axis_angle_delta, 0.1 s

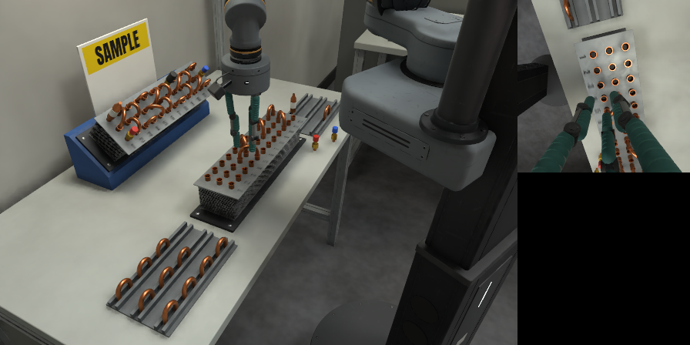R 365 220 169, 1 0 -100, 58 82 1, 31. Base. Camera -292 692 678, 64 -49 -60, -61 -79 0

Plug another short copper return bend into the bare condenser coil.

position: -3.1 4.4 -0.1; rotation: 0.42 0.52 -0.74 0.7
base: 0.0 0.0 0.0
